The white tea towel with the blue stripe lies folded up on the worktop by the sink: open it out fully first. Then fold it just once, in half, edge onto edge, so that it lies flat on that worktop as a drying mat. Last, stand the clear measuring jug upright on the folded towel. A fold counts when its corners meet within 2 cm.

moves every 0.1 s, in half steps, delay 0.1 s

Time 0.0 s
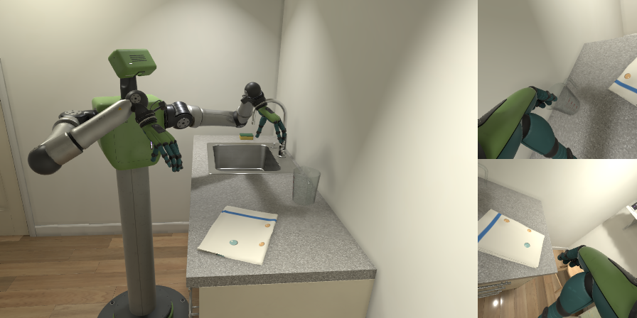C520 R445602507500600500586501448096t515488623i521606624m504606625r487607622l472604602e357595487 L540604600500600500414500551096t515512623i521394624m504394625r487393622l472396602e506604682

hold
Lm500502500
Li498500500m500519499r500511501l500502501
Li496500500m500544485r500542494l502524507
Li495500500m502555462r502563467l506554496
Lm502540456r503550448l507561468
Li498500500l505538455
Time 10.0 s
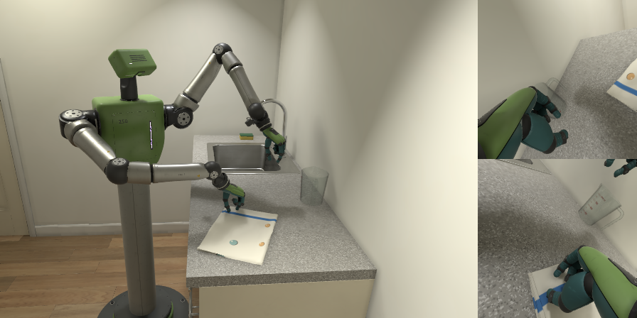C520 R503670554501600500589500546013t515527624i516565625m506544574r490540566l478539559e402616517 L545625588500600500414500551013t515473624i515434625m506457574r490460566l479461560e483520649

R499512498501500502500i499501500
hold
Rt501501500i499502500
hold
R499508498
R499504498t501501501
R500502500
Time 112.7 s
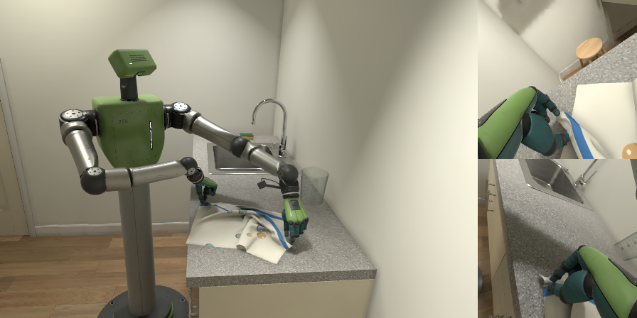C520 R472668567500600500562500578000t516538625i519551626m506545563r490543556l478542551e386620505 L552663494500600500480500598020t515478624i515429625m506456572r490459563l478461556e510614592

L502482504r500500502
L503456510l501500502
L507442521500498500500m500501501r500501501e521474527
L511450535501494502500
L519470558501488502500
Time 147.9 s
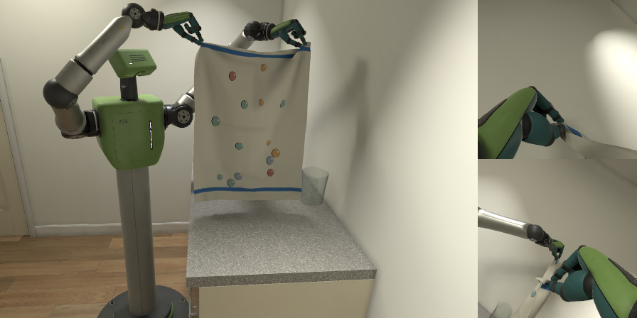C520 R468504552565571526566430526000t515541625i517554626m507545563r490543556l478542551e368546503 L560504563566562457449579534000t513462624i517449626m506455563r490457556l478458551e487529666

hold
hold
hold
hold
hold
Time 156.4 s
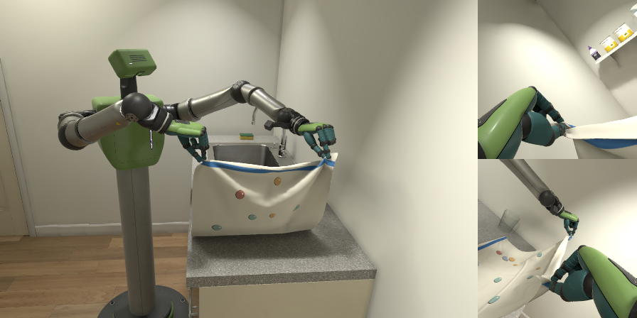C520 R479578468533594510590466527000t515540625i517553626m507545563r490543556l478542551e380574497 L571579480537571440463571560000t514462624i517449626m506455563r490457556l478458551e508554600

R500466500 L503466501e498496501
R500468500 L503470501501500502500e499498498
R503480501 L500482500
L500494500
R500500500
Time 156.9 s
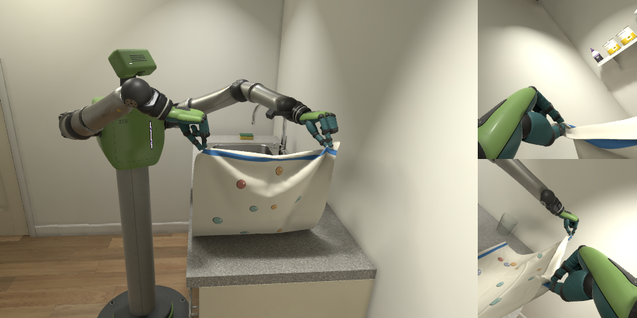C520 R480571468533594509590466527000t515540625i517553626m507545563r490543556l478542551e383569500 L572572480537571440463571560000t514462624i517449626m506455563r490457556l478458551e507553600

hold
hold
hold
hold
hold
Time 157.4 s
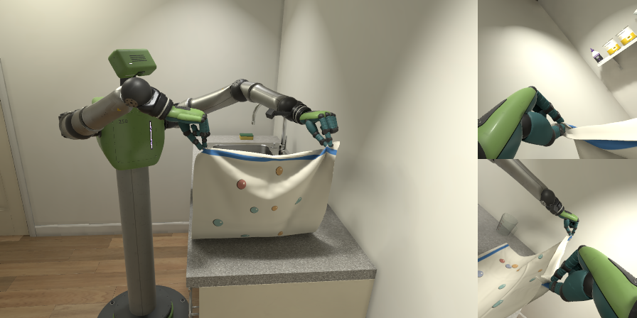C520 R480571468533594509590466527000t515540625i517553626m507545563r490543556l478542551e383569500 L572572480537571440463571560000t514462624i517449626m506455563r490457556l478458551e507553600

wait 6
R498474505503502492500 L500474504496498497500
R497448508503506485500 L497448508493496495500
R494436510504510482500 L495436512493496495500
R495438512504510482500e465494484 L497438513493496495500
R496440509503510480500 L499438512493494495500
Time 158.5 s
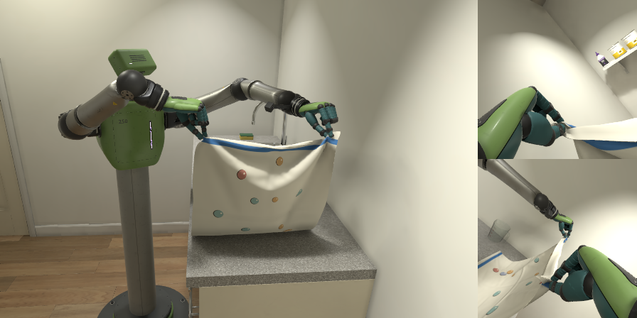C520 R479561470543590510587456521000t515540625i517553626m507545563r490543556l478542551e377569497 L571561482541567438464574556000t514462624i517449626m506455563r490457556l478458551e507551603

R496440509503508480500 L498440510493494495500
R497440511504508482500 L497438511491496496500
R497438511504510482500 L497440511491496496500
R497438511503510480500 L499438512492496493500
R496444509504508482500 L498442510493496495500
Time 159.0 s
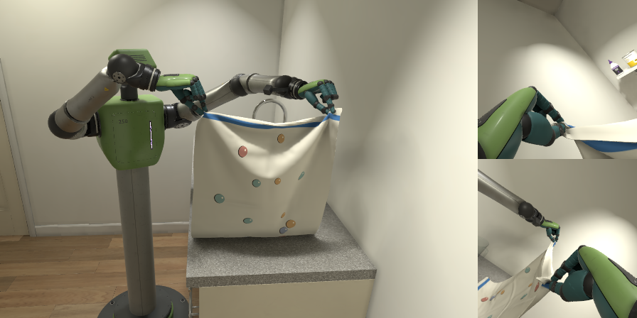C520 R479546473557582508581443513000t515541625i517553626m507545563r490543556l478542551e372568495 L571546484546561435465579550000t514462624i517449626m506455563r490457556l478458551e506548605

R497464506503504489500 L498464505
R499488503500502496500 L499488503497498499500
hold
hold
hold
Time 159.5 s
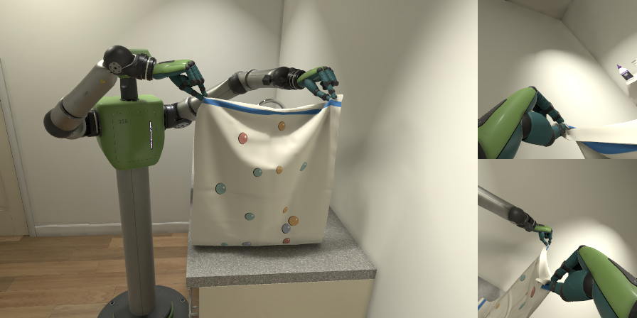C520 R479538474564577507576436509000t515541625i517554626m507545563r490543556l478542551e370567494 L571538486549557434466582546000t514462624i517449626m506455563r490457556l478458551e506546605

hold
hold
hold
hold
hold
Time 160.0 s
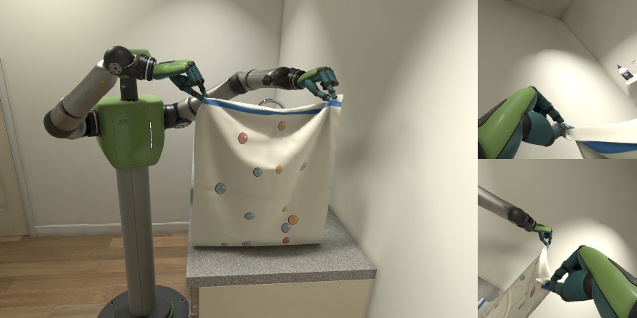C520 R479538474564577507576436509000t515541625i517554626m507545563r490543556l478542551e370567494 L571538486549557434466582546000t514462624i517449626m506455563r490457556l478458551e506546605

hold
hold
hold
hold
hold
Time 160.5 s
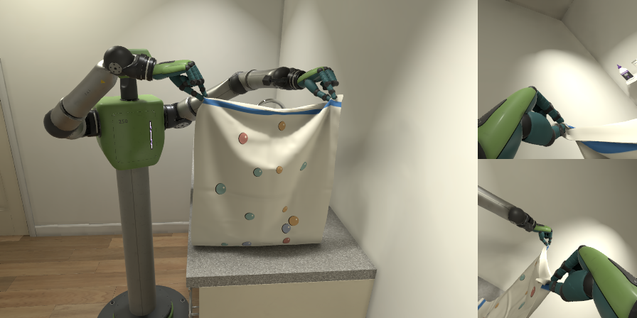C520 R479538474564577507576436509000t515541625i517554626m507545563r490543556l478542551e370567494 L571538486549557434466582546000t514462624i517449626m506455563r490457556l478458551e506546605

hold
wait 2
R498482501500504496500 L500482500496498497500
R498464501502510490500e487484500 L500464500493494495500
R496456502501512488500 L496456500492492493500
R498460501501510488500 L496460500491494491500
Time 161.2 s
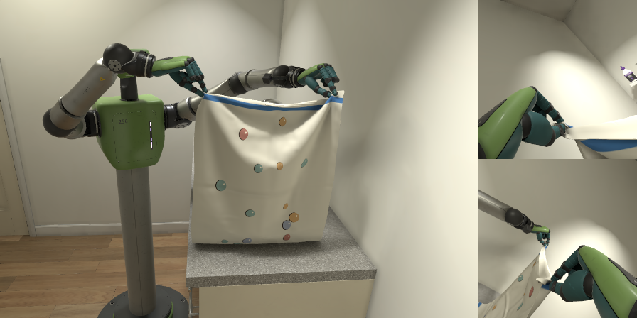C520 R479533474567574505574432505000t515541625i517554626m507545563r490543556l478542551e368565494 L571533486552554434466584542000t514462624i517449626m506455563r490457556l478458551e505546604

R500476500501506493500 L500474500
R501492502 L503492501497498499500
hold
R500500500
hold
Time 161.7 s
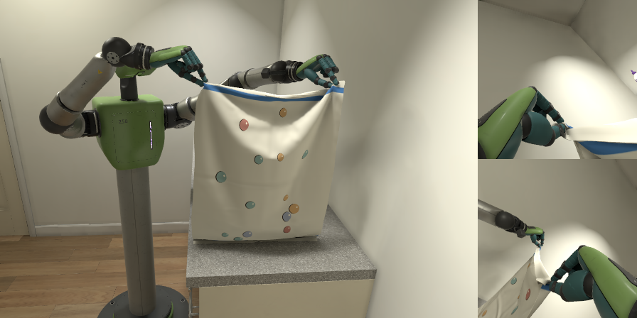C520 R479528474571571502571429502000t515541625i517553626m507545563r490543556l478542551e367564494 L571529486555550433468587538000t514462624i517449626m506455563r490457556l478458551e505546604

hold
hold
hold
hold
hold
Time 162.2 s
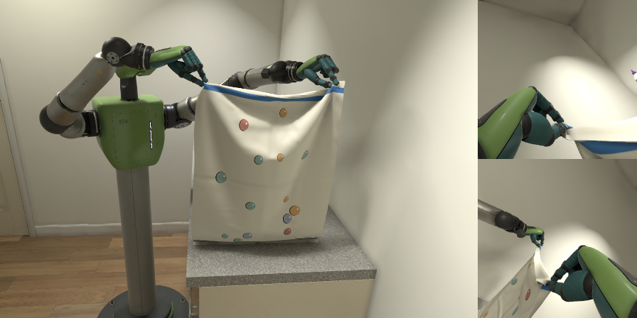C520 R479528474571571502571429502000t515541625i517553626m507545563r490543556l478542551e367564494 L571529486555550433468587538000t514462624i517449626m506455563r490457556l478458551e505546604

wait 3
R497480508500502496500 L499480507499500498500
R497462515499504494500 L497460515498498496500
R494450519500506491500 L494450519496498497500
R496452518500506491500 L493452517496498497500e495488507
R497454515501504493500 L497454515496498497500e498494505
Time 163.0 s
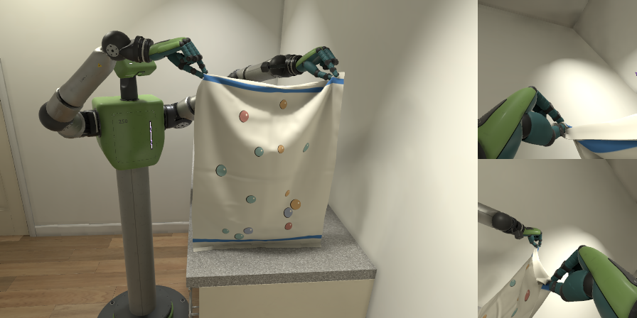C520 R478520477574567500567426500000t515541625i517553626m507545563r490543556l478542551e366560495 L570521489557548433469588536000t514462624i517449626m506455563r490457556l478458551e503543605

R496454518501504493500 L498454517496498497500e497494504
R495454521500504491500 L496454518496498497500e497494504
R496458518498504492500 L495456516496498497500e497496504
R498472510499504494500 L498472510
L500490504499498498500
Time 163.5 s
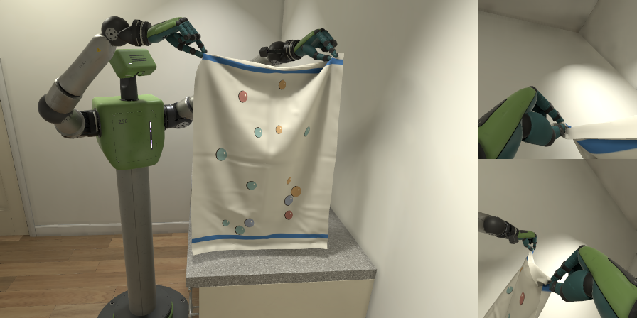C520 R477509481578562497562422498000t515541625i517553626m507545563r490543556l478542551e366556497 L569509493559544433471590533000t514462624i517448626m506455563r490457556l478458551e503542606

hold
hold
hold
hold
hold
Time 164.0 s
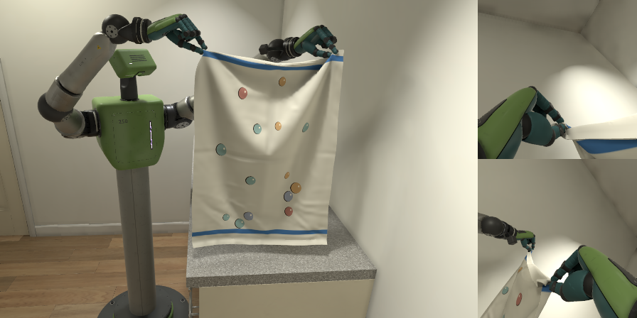C520 R477508482579561496561421498000t515541625i517553626m507545563r490543556l478542551e366555497 L569508493560544433471590533000t514462624i517448626m506455563r490457556l478458551e503542606

hold
hold
hold
hold
hold
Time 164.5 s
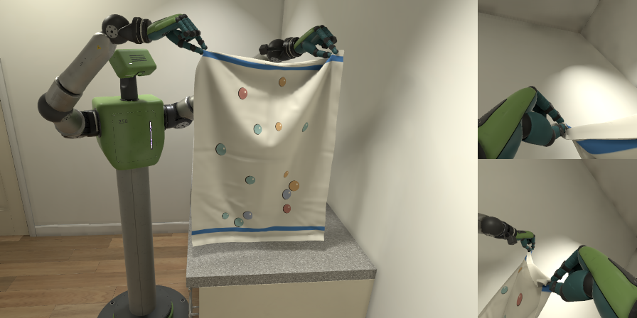C520 R477508481579561496561421498000t515541625i517553626m507545563r490543556l478542551e366556497 L570508493560544433471590533000t514462624i517448626m506455563r490457556l478458551e503542606

hold
hold
hold
hold
hold
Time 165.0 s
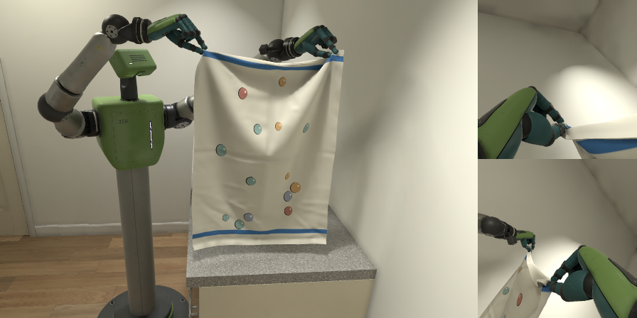C520 R477508481579561496561421498000t515541625i517553626m507545563r490543556l478542551e366556497 L570508493560544433471590533000t514462624i517448626m506455563r490457556l478458551e503542606

hold
hold
hold
hold
hold
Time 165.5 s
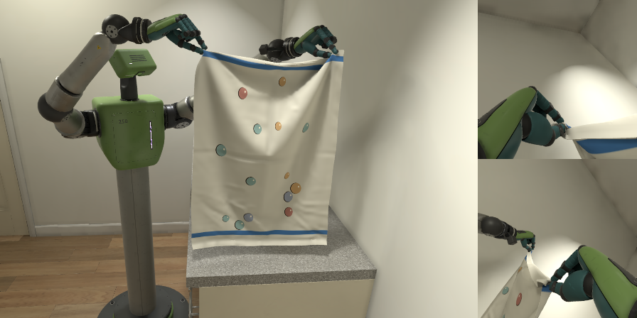C520 R477508481579561496561421498000t515541625i517553626m507545563r490543556l478542551e366555497 L570508493560544433471590533000t514462624i517448626m506455563r490457556l478458551e503542606

hold
hold
hold
hold
hold
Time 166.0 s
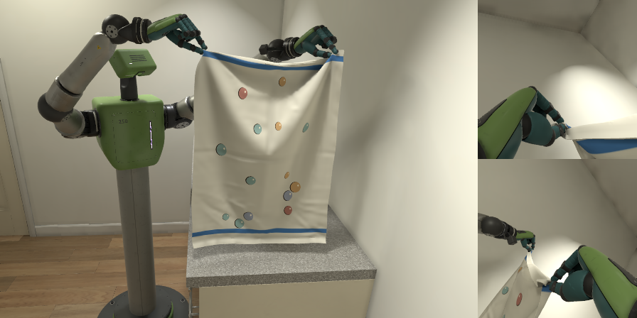C520 R477508481579561496561421498000t515541625i517553626m507545563r490543556l478542551e366555497 L570508493560544433471590533000t514462624i517448626m506455563r490457556l478458551e503542606

hold
hold
hold
hold
R499522507499498503500 L502522508501500502500
R499546516500496504500 L502546517502500504500
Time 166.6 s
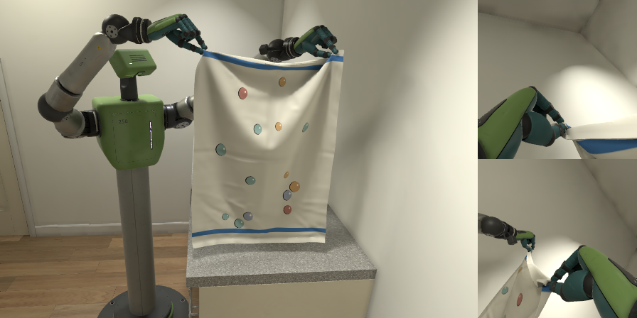C520 R477508482579561497561421498000t515541625i517553626m507545563r490543556l478542551e365556497 L569508493560544433471590533000t514462624i517448626m506455563r490457556l478458551e504542607

R499556528500494504500e472528481 L500556527503500505500
R496554536499492507500 L497554533505498506500
R494554537499492507500 L495552539506498508500
R495556539499492507500 L496556540506498508500
R496558540498490510500 L497560542506498508500
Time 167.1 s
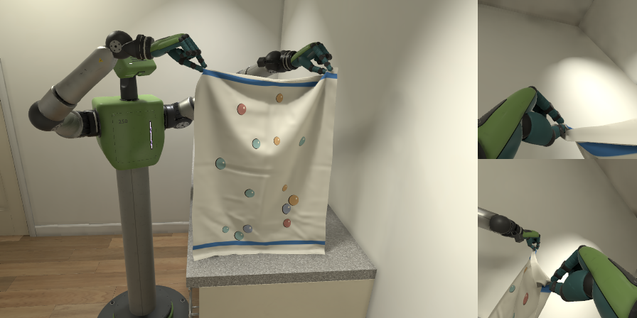C520 R477521489576565500565424502000t515541625i517553626m507545563r490543556l478542551e360562493 L569522501559549435466587535000t513462624i517448626m506455563r490457556l478458551e509546618

R495558547498490510500 L494560546507498510500
R495560552499488512500e485516492 L495560552510496511500
R494562557497486513500 L495562556511496512500
R495564559498486514500 L495562559511496512500
R493564560500486513500 L495564561511496512500e512532557
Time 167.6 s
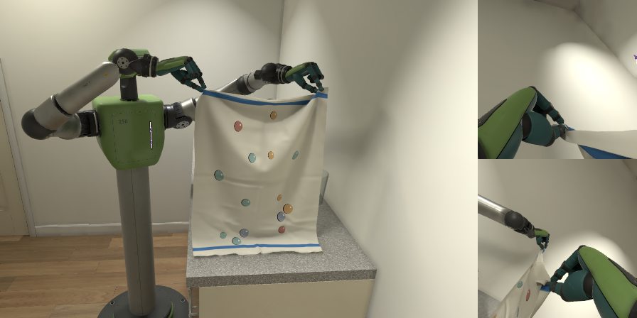C520 R475540504568573507572432511000t515541625i517553626m507545563r490543556l478542551e355569490 L567540516555559442457580541000t514462624i517449626m506455563r490457556l478458551e514553637

R494562562500486513500 L495564559511498512500e509536556
R494564562498486514500 L494566562512498514500e506536555
R495566561497486513500 L494564562511496512500
R495564561497486513500 L495564559511496512500
R494564562498486514500 L495564559511496512500
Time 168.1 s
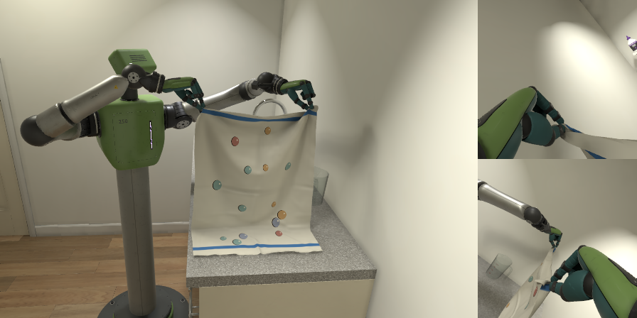C520 R473558521558581514578441521000t514541625i517553626m507545563r490543556l478542551e355574488 L565558533550571450447571546000t514462624i517449626m506455563r490457556l478458551e516564652

R494564562498486514500e509510500 L495564561511496512500
R494564562497486513500e509510500 L495564561511496512500
R495564561499486512500e514512502 L495564561510496515500
R495564561500486513500 L495566561510496515500
R494564562498486514500 L495566561511496512500
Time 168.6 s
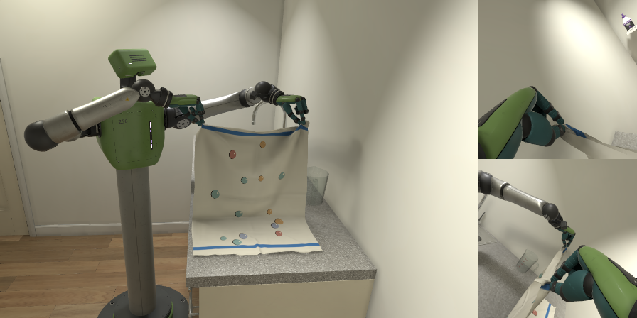C520 R471574536547586518581450531000t514541625i517553626m507545563r490543556l478542551e358577488 L563574548544579458438561550000t514462624i517449626m506455563r490457556l478458551e515574663

R495564564497486513500 L494564562511496512500
R495564561497486513500 L494562562511496512500
R494566562497486513500 L495564561511496512500
R495566564499488512500e529510508 L495566561510496511500
R496564565499488512500 L494566562508498512500
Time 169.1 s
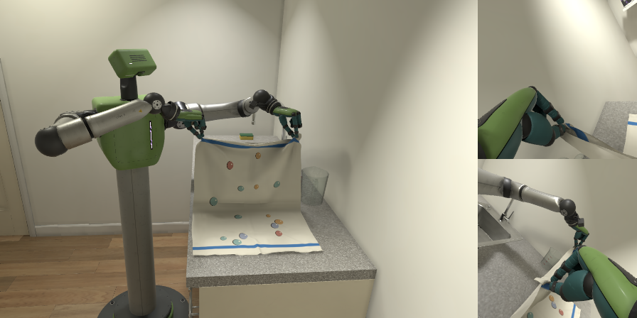C520 R469592553533592522582460542000t514541625i517553626m507545563r490543556l478542551e364581490 L562592565536587467430548553000t514462624i517449626m506455563r490457556l478458551e512589674

R495562564499488512500 L494564562508498512500
R495564564499488512500 L495564564510496511500e470558533
R494564562498490510500 L496564563510496511500
R494564562498490510500 L495564561508496512500
R495564564498488510500 L495564564508498512500
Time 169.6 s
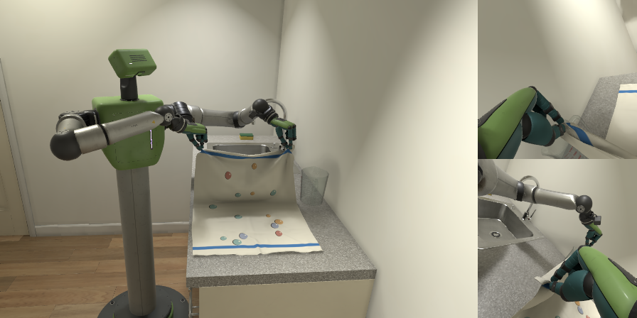C520 R467611572520595524580470552000t514541625i517553626m507545563r490543556l478542551e376586493 L560611584527593476424536554000t514462624i517449626m506455563r490457556l478458551e502610685

R496564565499488512500e545512522 L495564564510498511500
R495562564499488512500 L494564562510496511500
R495562564498490510500 L495564561507496510500e456538527
R495564564498490510500 L495566564508496512500
R495564564498488510500 L495564564510496511500
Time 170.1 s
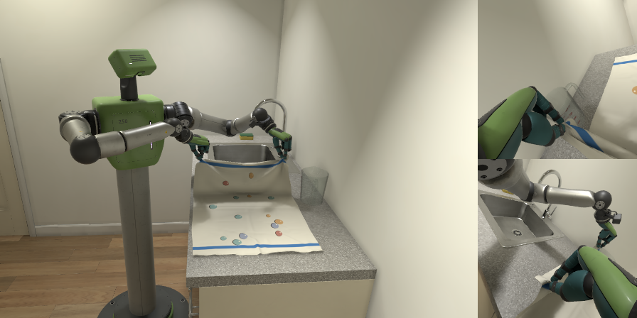C520 R465629590508597524577479561000t514541625i517553626m507545563r490543556l478542551e388591500 L558629602518597484419524554000t514462624i517448626m506455563r490457556l478458551e491623692

R495564564498488510500 L494564562510498511500
R496564565498488510500 L495564564508498512500
R495564564498490510500e543564543 L496564563507496510500e456518523
R495562561498490510500e535592550 L495564561509496509500
R495560561498490510500e529596552 L494560557509496509500
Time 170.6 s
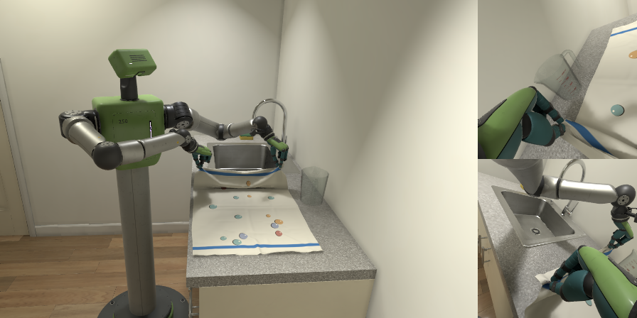C520 R463646607495597523571487569000t514541625i517553626m507545563r490543556l478542551e400606512 L556646619509599492416512553000t514461624i517448626m506455563r490457556l478458551e478629698

R496554554498490510500e522578552 L495554552507498510500
R497548547499492507500e516566548 L497550547506498508500
R498540539500496504500e509560543 L498542539505498504500
R498536535499496503500e504556538 L498536535504498503500
R499534532499496503500e501554540 L498534530502500504500
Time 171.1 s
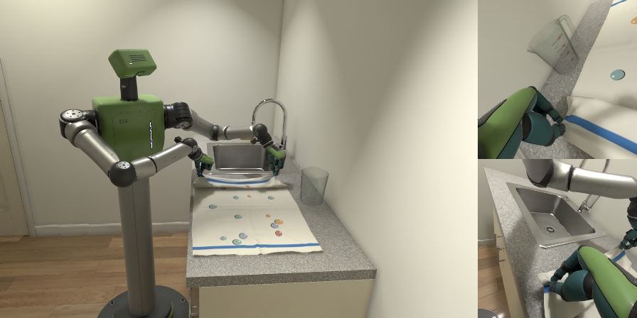C520 R462659619487597522567492574000t514541625i517553626m507545563r490543556l478542551e404622522 L555659631503600498414504551000t514461624i516448626m506455563r490457556l478458551e472631701

R500530530499496503500e500550538 L499532528502500504500
R499518516e499530523 L498520519
R498506505
hold
hold
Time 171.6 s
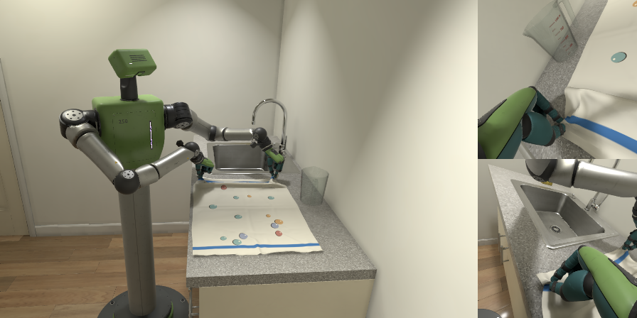C520 R461665625485597521565494576000t514541625i517553626m507545563r490543556l478542551e404632529 L554665637501600499414501551000t514461624i516448626m506455563r490457556l478458551e468632702

R501506506e500510509 L502506508501500502500
R501514511e499518516 L501514515
R500516513499498503500e502510512 L501518520501498502500
R498516510e505498506 L499518516
R498518505e503498501 L500518509
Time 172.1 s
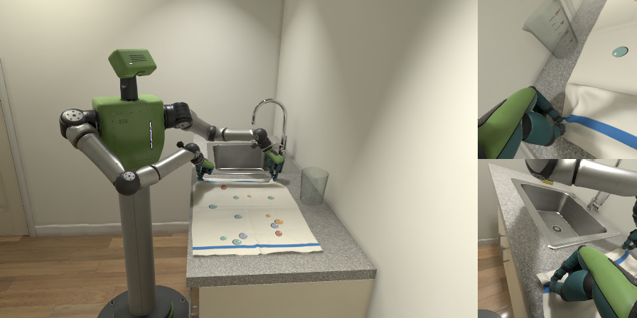C520 R461668627483597520565495576000t514541625i517553626m507545563r490543556l478542551e404633532 L554668640500600500414500550000t514461624i516448626m506455563r490457556l478458551e466633702

R499518503i502486495 L500516504
R498512501t501506497i500493497m500500502r500499502l500499501 L502510504t501496498i501506498m500501503r500501502l500501501
R496504502t501493499i499507499m500498507r500499504l501498506 L505506504t501507500i500492500m500502507r500502506l501501503
Rt500484500i497519501m500499507r500498508l500499506 L505506506t501515501i499482500m500501507l501503506
R496502502t501483500i498518499m500500505r500499505l501499507 L506506508t500516501i498479500m500501508l501502507
